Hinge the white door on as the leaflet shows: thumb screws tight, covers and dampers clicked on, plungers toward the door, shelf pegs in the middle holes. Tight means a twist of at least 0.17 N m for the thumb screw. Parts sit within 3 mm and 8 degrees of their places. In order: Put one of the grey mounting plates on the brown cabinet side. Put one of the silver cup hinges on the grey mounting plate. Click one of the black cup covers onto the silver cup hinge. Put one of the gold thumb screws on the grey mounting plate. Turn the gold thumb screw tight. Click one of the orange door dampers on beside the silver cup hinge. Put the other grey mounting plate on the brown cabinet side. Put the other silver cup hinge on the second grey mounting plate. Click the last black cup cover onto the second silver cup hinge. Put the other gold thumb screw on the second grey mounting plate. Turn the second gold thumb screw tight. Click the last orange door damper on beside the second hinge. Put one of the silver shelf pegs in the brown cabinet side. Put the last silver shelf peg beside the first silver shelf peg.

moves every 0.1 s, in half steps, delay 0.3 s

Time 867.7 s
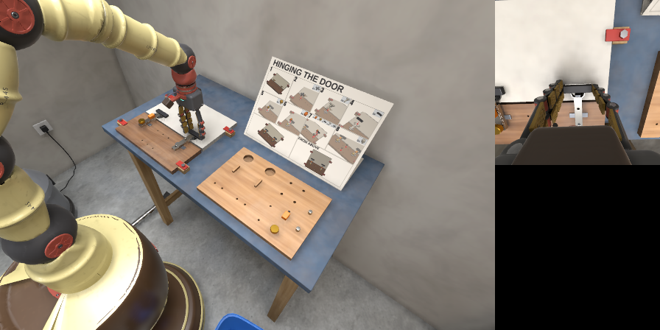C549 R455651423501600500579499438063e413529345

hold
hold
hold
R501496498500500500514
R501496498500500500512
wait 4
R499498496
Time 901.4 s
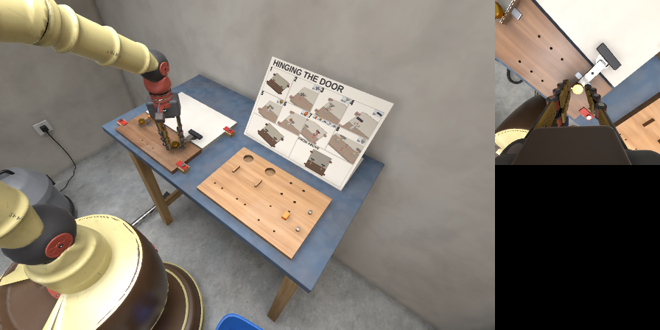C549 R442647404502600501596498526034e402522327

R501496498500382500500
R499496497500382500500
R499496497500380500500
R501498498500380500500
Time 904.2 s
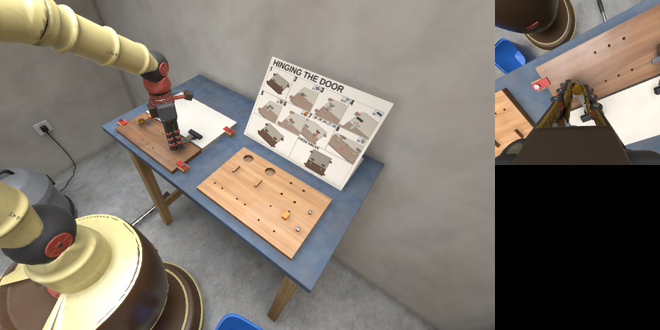C549 R442647407499600501461498592023e402522327

R502496494500622500500
R502496494500620500500
R502496492500620500500
R502496492500620500500
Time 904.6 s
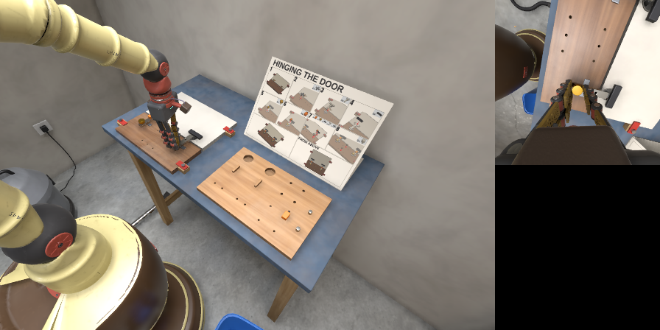C549 R442647406501600502543498590023e402522327

R500496492500622500500
R500496492498622499500
R500496494497620501500
R500496494497620501500
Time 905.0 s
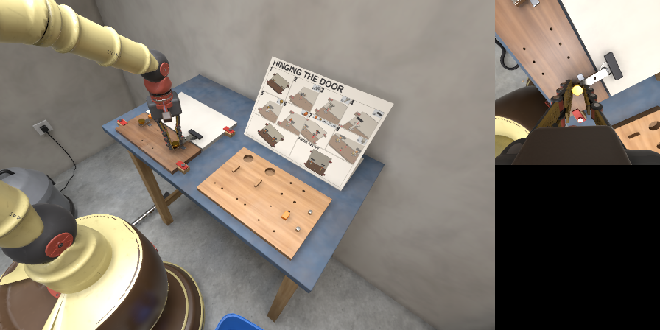C549 R442647405501600502596498529023e402522327

R500496494499622502500
R500496494500622500500
R500496494500620500500
R500496494500620500500
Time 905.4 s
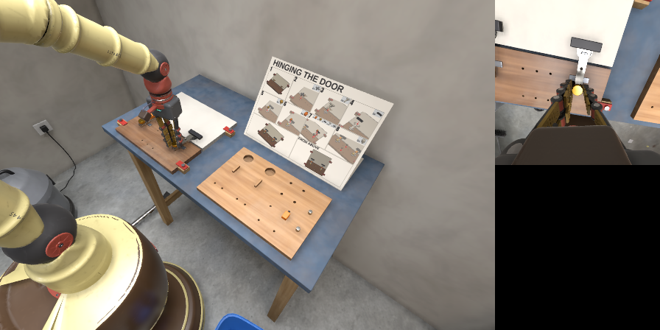C549 R441647405502600500586498449023e402522327

R498496493500620500500
R499496496500622500500
R499496496502622501500
R499496496502620501500
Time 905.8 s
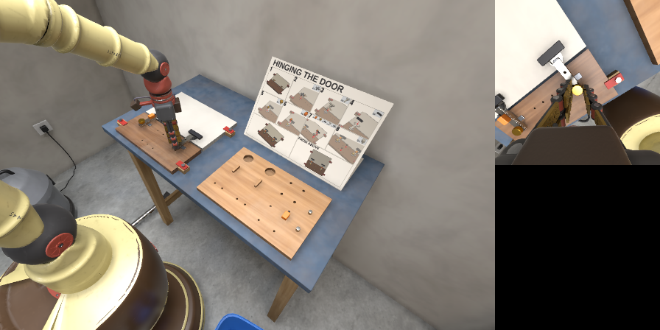C549 R440647405501600499519498402023e402522327

R499496496502620501500
R499496496500620500500
R499496496500620500500
R499496496500620500500
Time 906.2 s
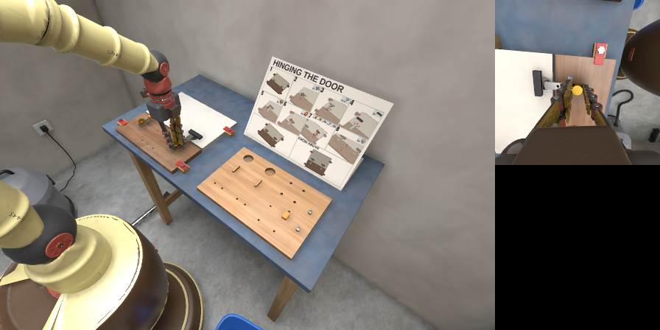C549 R440647406500600499440499420023e402522327

R499496496500614500514
R501496496500574500511
R501496496500530500500
hold
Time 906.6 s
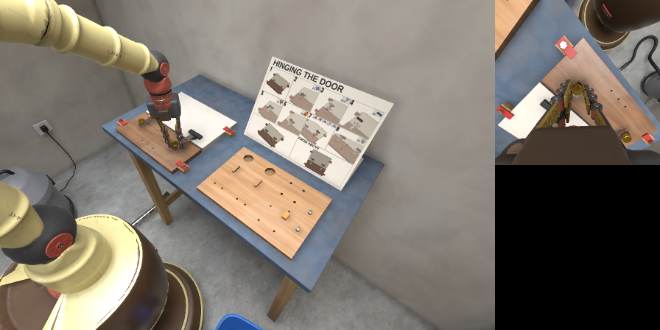C549 R440647407499600499400499491023e402522327

hold
hold
R498498499500492500500
R499498497500454500500
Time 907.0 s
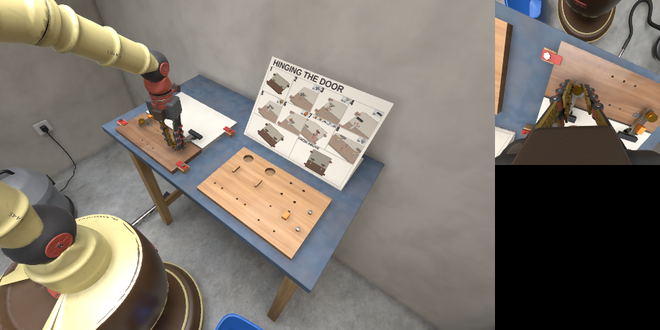C549 R441647407499600500403499524029e402522327

R501496498500412500500
R501496496500386500500
R501496498500382500500
R501498498500380500500
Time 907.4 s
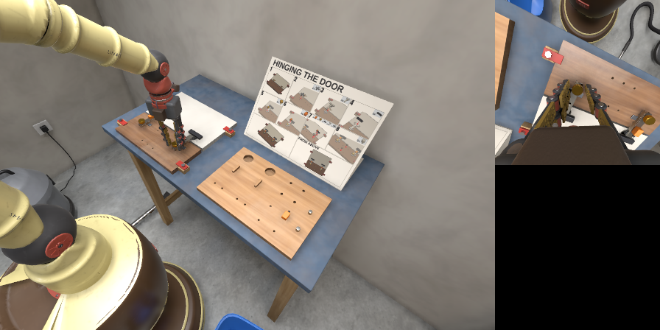C549 R440647407499600499401499513034e402522327

R501498498500380500500
R501498496500382500500
R501496496499382502500
R501496498499382502500
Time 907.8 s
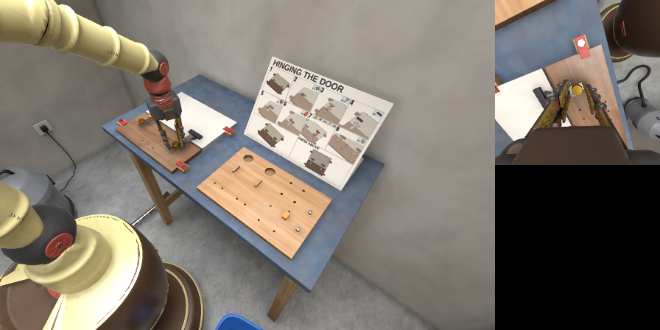C549 R440647406500600498422499437034e402522327

R501496498500380500500
R499496497500380500500
R499496497500382500500
R501498498500382500500
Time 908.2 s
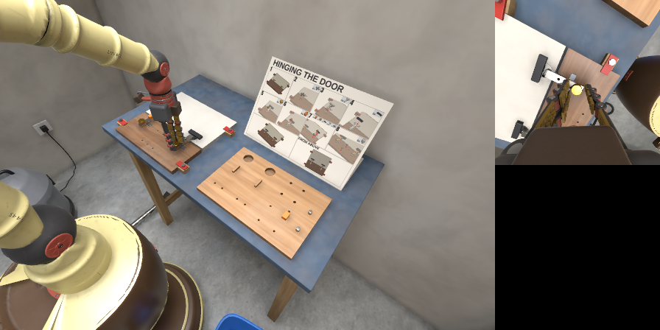C549 R440647405500600498494498400034e402522327

R501498498500382500500
R501496496500380500500
R501496496500380500500
R501496498500382500500
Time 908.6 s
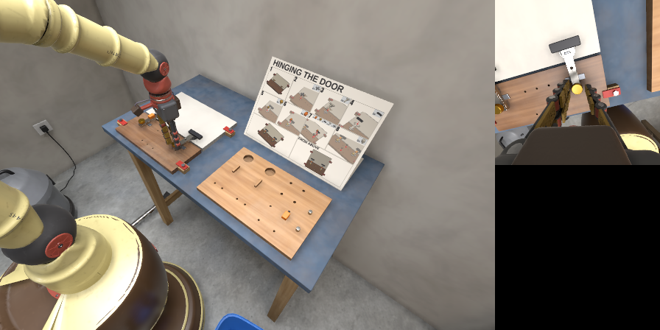C549 R440647404502600499570498429034e402522327

R501498498500382500500
R501498498500380500500
R501498498500380500500
R499496497500382500500
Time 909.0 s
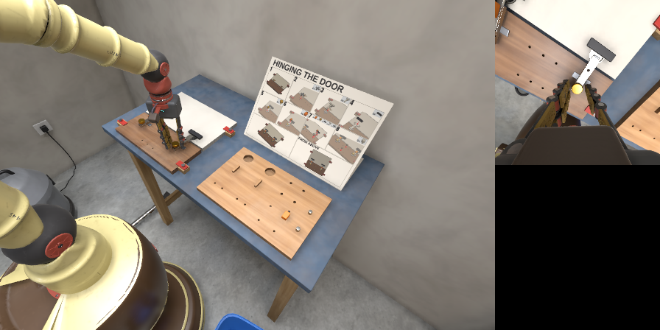C549 R442647404502600500600498504034e402522327

R499496497500382500500
R499496497500382500500
R501498498500380500500
R501498498500380500500
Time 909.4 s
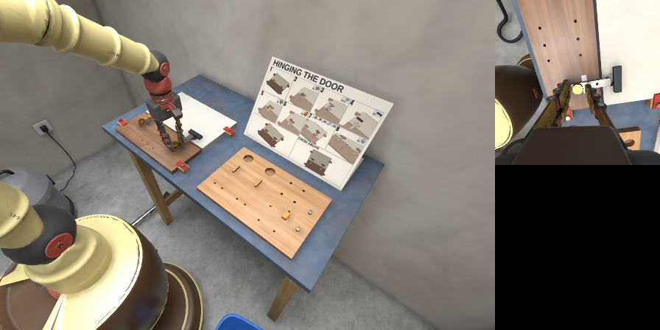C549 R443647405501600501564499577034e402522327

R501498496500382500500
R501496496500382500500
R501496496500388500500
R499496497502428501500
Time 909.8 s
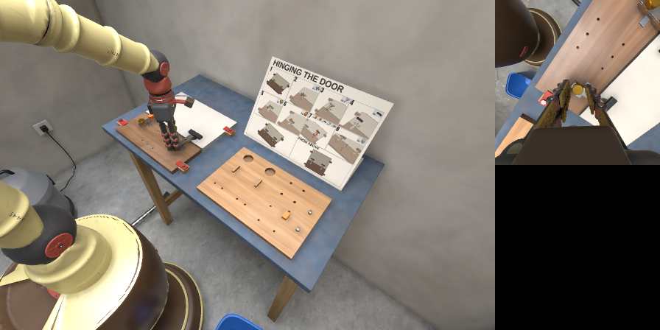C549 R442647407500600501486499599034e402522327

R499496497502470501500
hold
R501496496500500500466
R501498498
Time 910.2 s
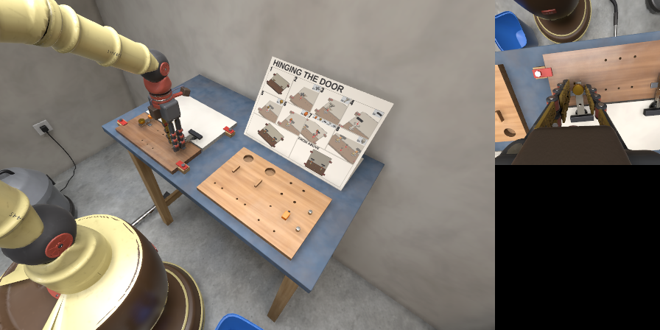C549 R441647407499600501424499565034e402522327

hold
hold
hold
hold
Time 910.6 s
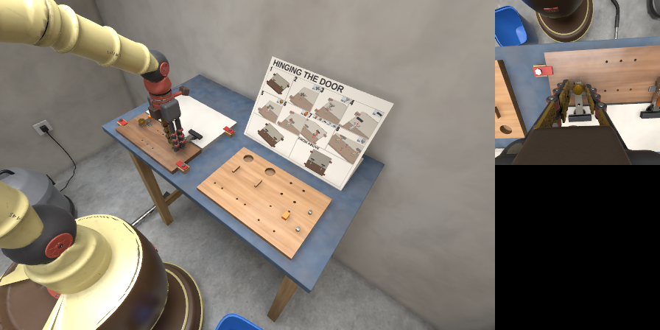C549 R441647407499600501423499563034e402522327

hold
hold
hold
hold
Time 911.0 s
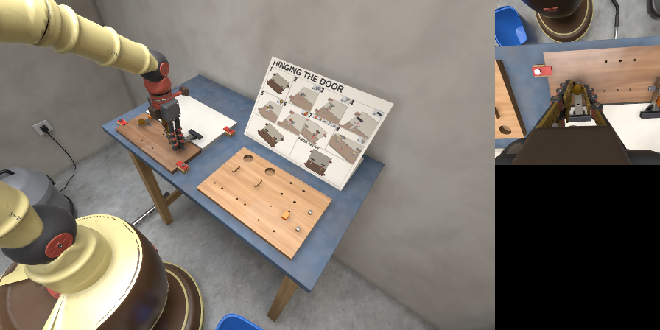C549 R441647407499600501423499564023e402522327

hold
hold
R501496496500546500500
R501496496500592500500
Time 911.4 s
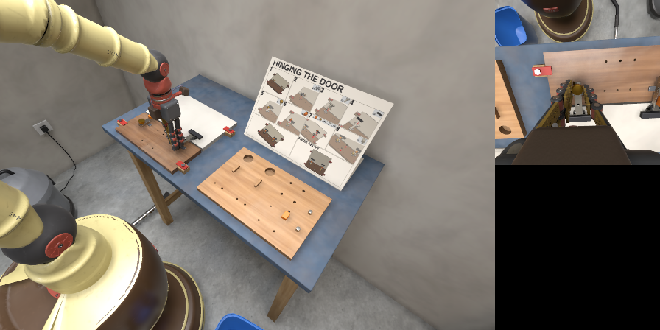C549 R441647407499600501423498564023e402522327

R502496494500616500500
R502496494500618500500
R502496494500618500500
R502496494500618500500
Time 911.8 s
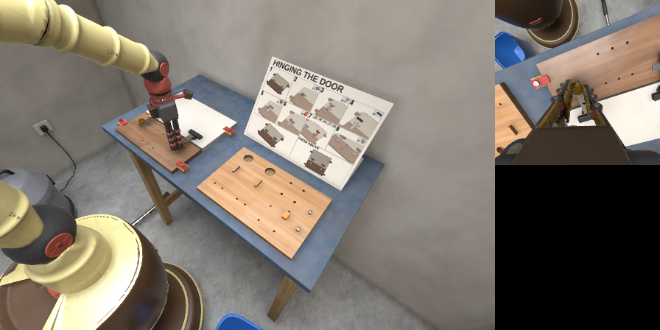C549 R442647407499600501453498588023e402522327

R502496494500620500500
R502496494500620500500
R502496494500618500500
R500496494500618500500
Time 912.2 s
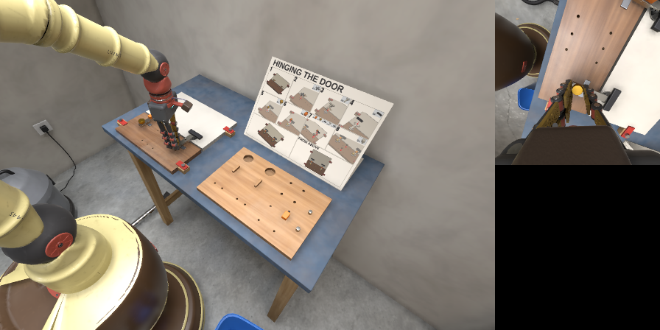C549 R442647406500600502533498595023e402522327

R500496494500620500500
R500496494500620500500
R500496492500618500500
R500496494500618500500
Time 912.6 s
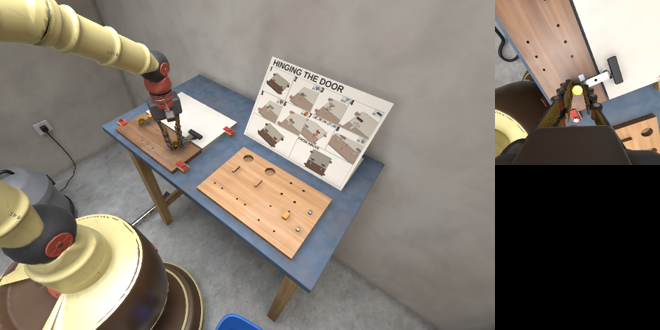C549 R442647405501600501592498540023e402522327

R500496494500618500500
R500496494499620502500
R500496494499620502500
R498496493499620502500
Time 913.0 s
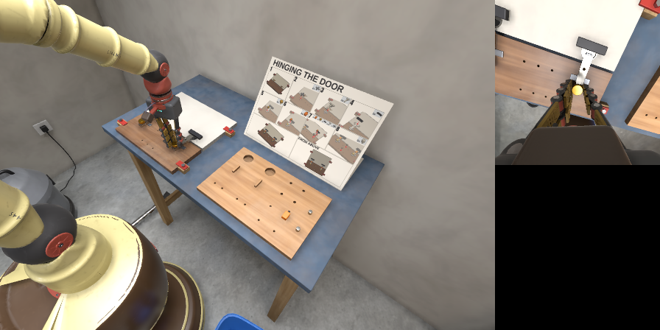C549 R441647404502600500592498460023e402522327

R497496495499618502500
R499496496499618502500
R499496496500618500500
R499496496500620500500
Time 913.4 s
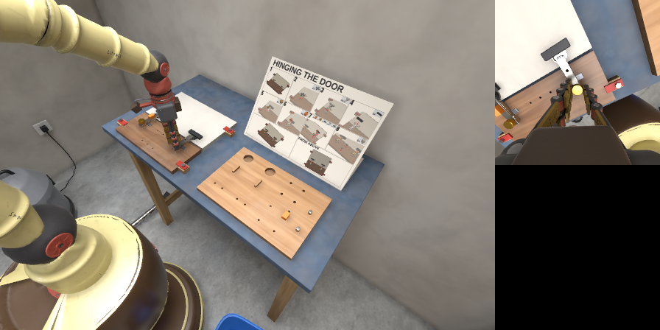C549 R440647405501600499533499406023e402522327

R499496496500620500500
R499496496500618500500
R499496496500610500500
R499496496502600501500
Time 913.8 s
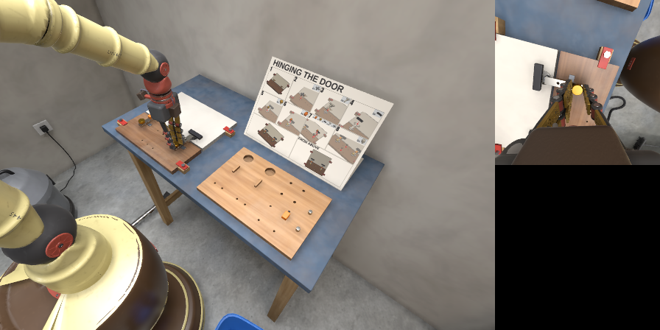C549 R440647406500600498453499412023e402522327

R499496496502588501500
R501496496500574500500
R501496496498552499500
R501498498500500500500
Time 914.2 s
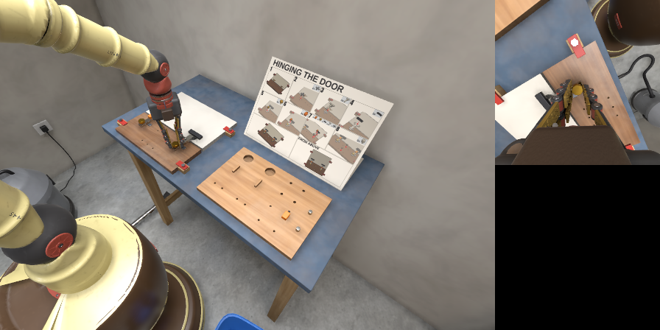C549 R440647407499600500406499465023e402522327

hold
hold
hold
hold
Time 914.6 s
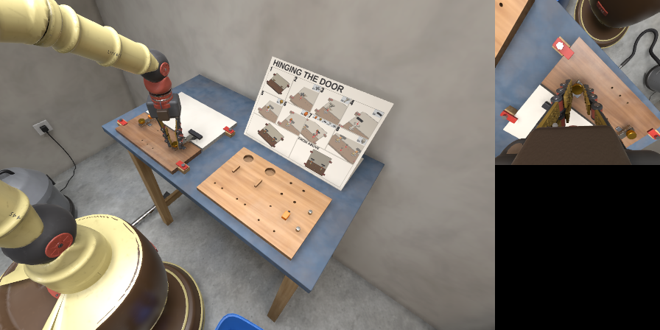C549 R440647407499600500401499485023e402522327

R501498498500498500515
R501498498500498500513
hold
hold
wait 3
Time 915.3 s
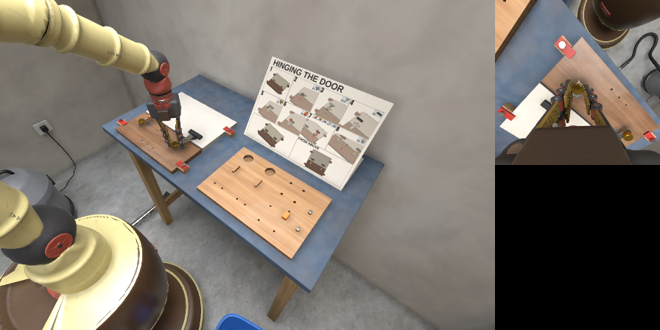C549 R440647407499600500401499484022e402522327

R499496496
hold
R501492496
R501484498
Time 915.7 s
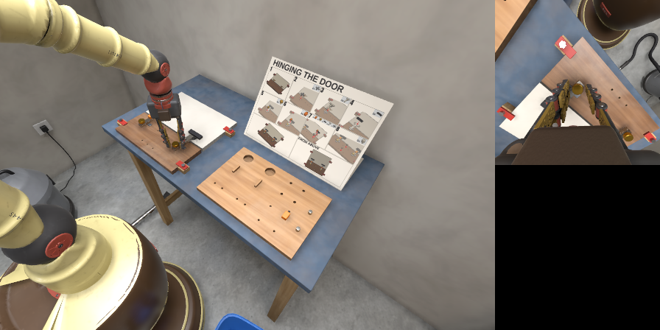C549 R440647407499600500401499483036e403522327

R503474497500490500500
R509470492500474500500
R522472482500464500500
R536480472500460500495
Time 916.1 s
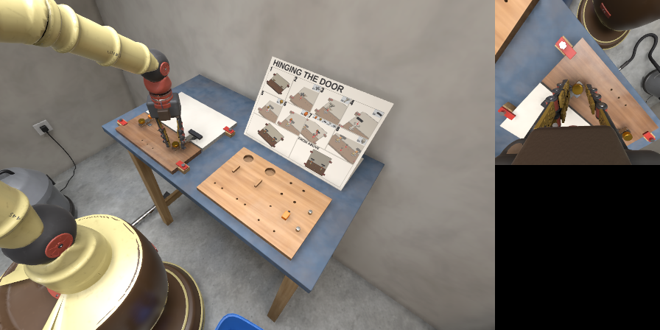C549 R440646407499600500401499483036e402522326

R552488462500460500500
R561492454500458500500
R566494450500458500505
R569496446501460498500
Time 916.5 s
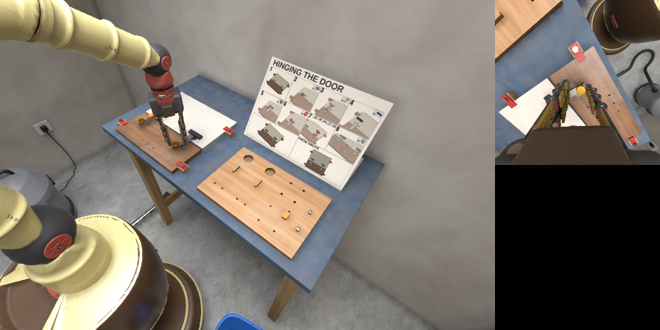C549 R444642404499600500408499462036e402521323

R572496445499460497500
R572496443499460497500
R574498446499458497500
R574498446499458497500
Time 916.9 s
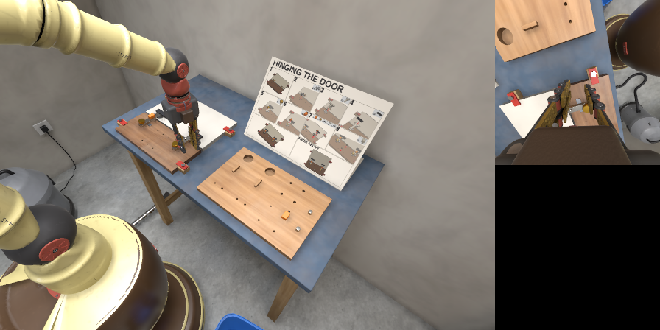C549 R457641394498600500422499437030e403521321

R574498446499458497500
R574498446499460497500
R574500446499460497500
R574498446499460497500
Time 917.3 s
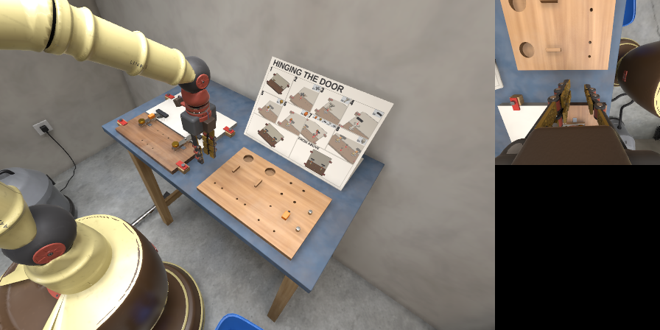C549 R471641383499600500444499417030e407521320

R572498445498458499500
R572496445499458497500
R572498445499460497500
R571498447499460497500
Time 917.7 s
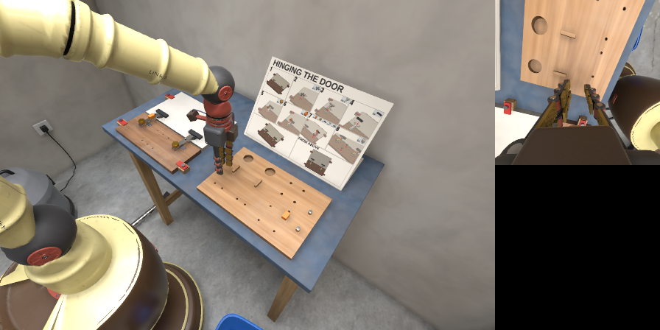C549 R486641372499600500469499405031e413522320

R571498447499460497500
R571498447499458497500
R571498447499458497500
R571496449499460497500
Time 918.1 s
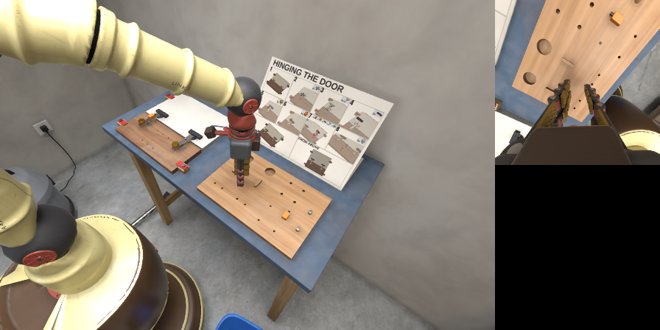C549 R501641361499600500497500400031e420524320

R570496451499460497500
R566498451498460499500
R558500455499458497500
R550502461499460497500
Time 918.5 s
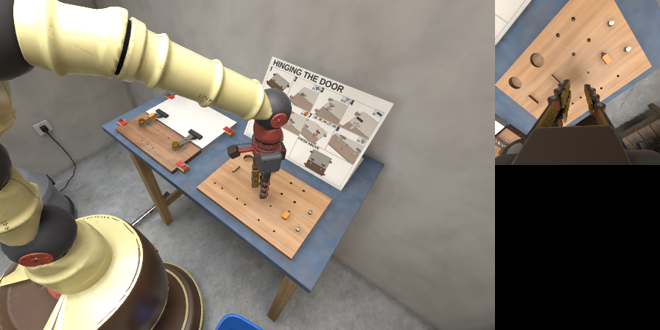C549 R516641350500600500526500403030e430526320

R537508470499460497500
R528514477499460497500
R519516485499458497500
R509514490500460500500
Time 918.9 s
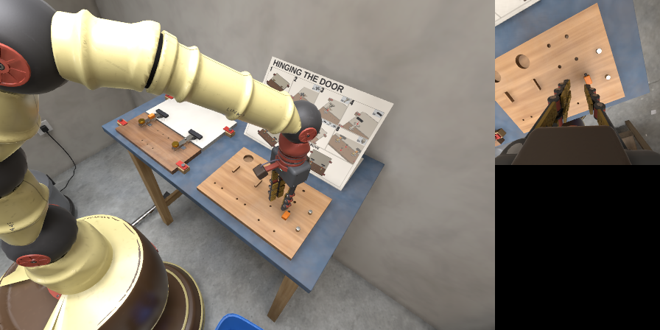C549 R529641341501600500553499415030e438529318

R501508496500470500500
R498502499501486498500
hold
hold
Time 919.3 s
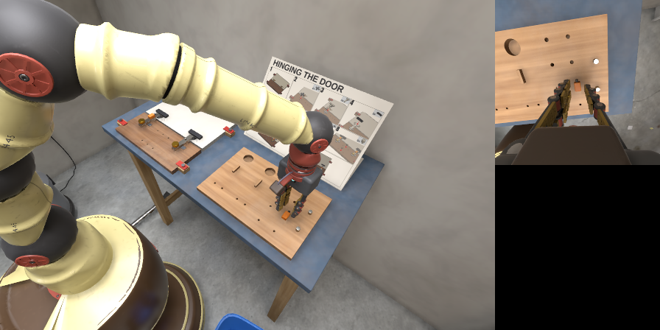C549 R535645337501600499575499433031e443532318

hold
hold
hold
R496496501
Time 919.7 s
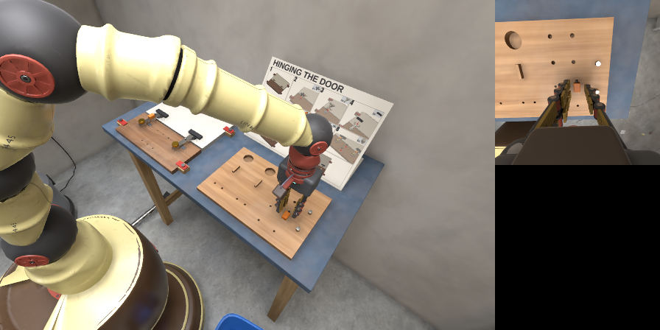C549 R535646337501600500579499438031e443532318

R494496500
hold
R496496501
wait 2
R497504497
R495512494
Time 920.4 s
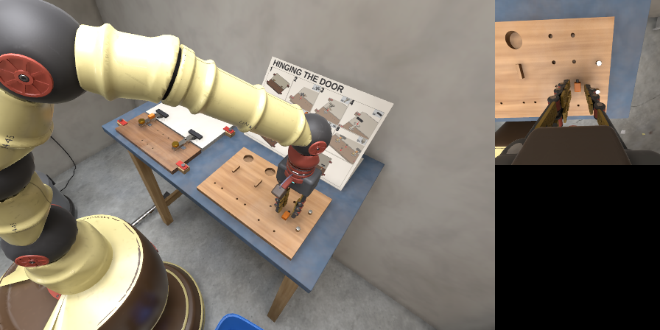C549 R534646337501600500579499438031e443532318

R495518494
R497516497498500499500
R496514499
R496510501
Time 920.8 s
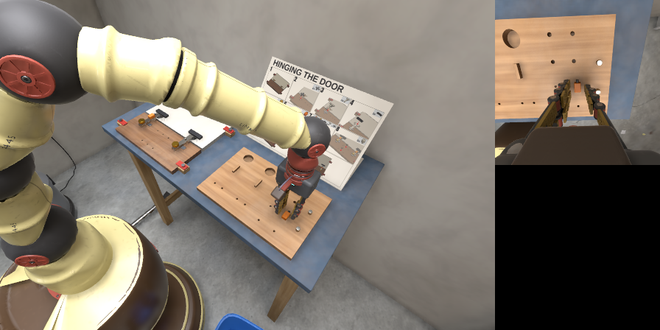C549 R534648337501600500579499438031e443532318

R496504501
hold
R498498499
R498498499500500500470
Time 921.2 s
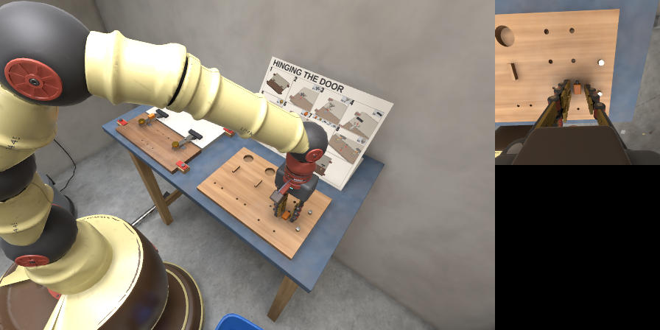C549 R534651337501600499579498438030e444533318

hold
hold
hold
hold
hold
